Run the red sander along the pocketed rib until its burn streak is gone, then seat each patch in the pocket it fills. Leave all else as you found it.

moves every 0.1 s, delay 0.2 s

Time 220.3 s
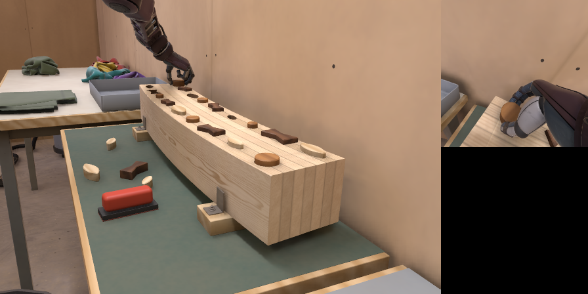C518 R467552584494592538597498522036t513513605i520561606m506562605r492534551l482534547e443487501

hold
Rt500504499r500499501
Rt500503499
R498502500t500501500i500499500r499500500
R498501500t500499500i500501500m500501500r500501499
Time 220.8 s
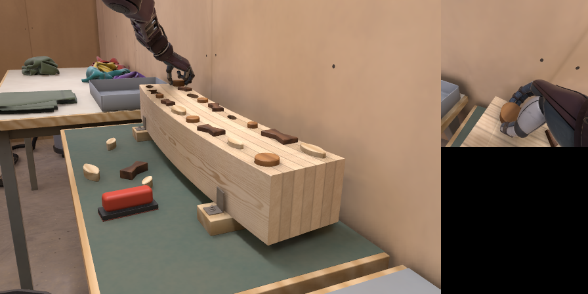C518 R467552584494592538597498522036t513513605i520561606m506562605r492534553l482534548e443487500

Rt500497500i500504500m500504500
R498499500t500495500i500506500m500506500
R498495500t500490500i500512500m500513501r500500501l500500501
R498491500499500500500t500494500m500513501r500500502
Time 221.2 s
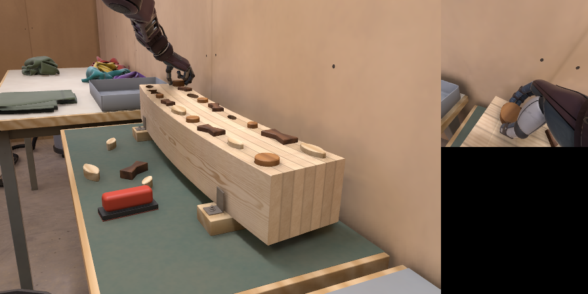C518 R466552584493592538597498522041t513510605i520565606m506564604r492535552l482534548e443487500

R498489499495496498500m500507500r500499502
R497489498490493496500i500502500m500501500l500500501
R496489498487491496500r500499501
R495491498486490496500r500500501
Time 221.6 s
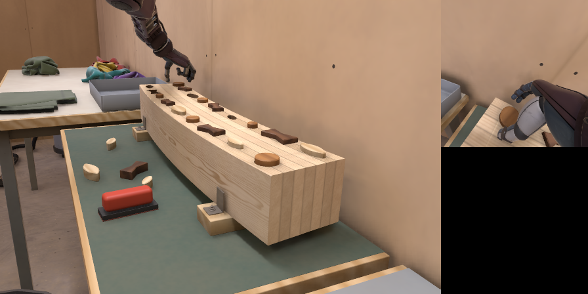C518 R466548583494596529596497529057t513504605i520574606m506575605r492534554l482534549e444484501

R496491498486490495500t500501500l500499501
R497491498486491495500
R497491498487491495500e498486511
R496492499488491496500e497488510
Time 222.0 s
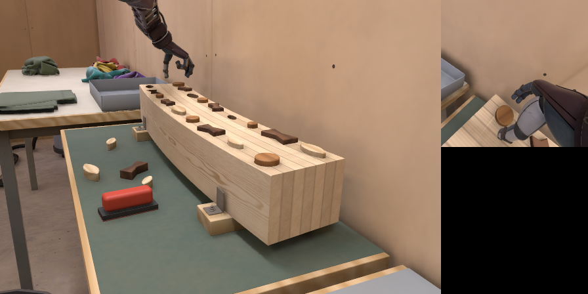C518 R465544582498600509591499542056t513505605i520574606m506574605r492534555l482533550e444479504

R497494499492494497500
hold
hold
hold
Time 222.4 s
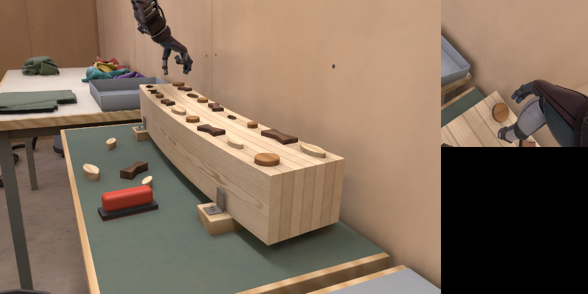C518 R465543582501600499587500549056t513505605i520574606m506574605r492534555l482533550e443476507

R496489493t500497500i500502500m500502500
R493480485
R489480470500499500500
R485487457
R481493449500499500500e520491456
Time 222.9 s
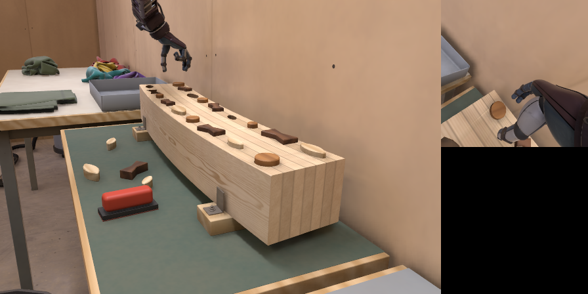C518 R463538578501600499587499549060t513503605i520576606m506575605r492534555l482533550e448473500

R479498447500498500500
R479504447499498501500
R480508447499498501500
R480511447
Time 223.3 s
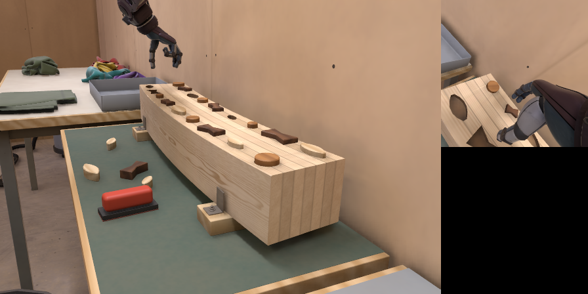C518 R456535557502600500586499551061t513502605i520576606m506576605r492534555l482533550e454471482

R480512447499498500500e504500460
R480515448e502500463
R480517449500498501500e499502464
R480518449
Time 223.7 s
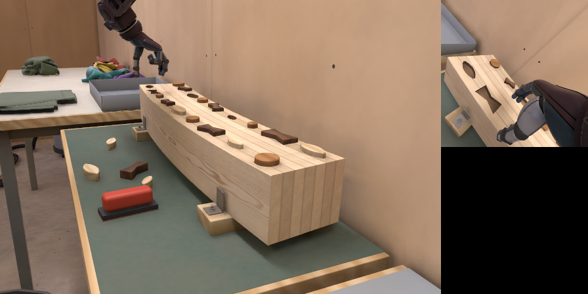C518 R448540535502600499585499553061t513502605i520576606m506576605r492534555l482533550e456471466

R480518449499498500500
R481518450
R483519453500498500500
R483522454
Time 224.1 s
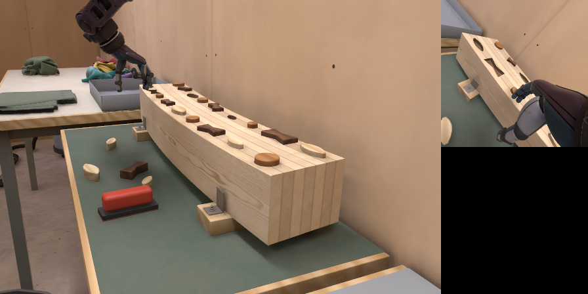C518 R440548514501600499583499555061t513502605i520576606m506576605r492534555l482533550e454473452

R483523454500499501500
R482524455499498500500
R482526456499498500500
R484529458500498500500
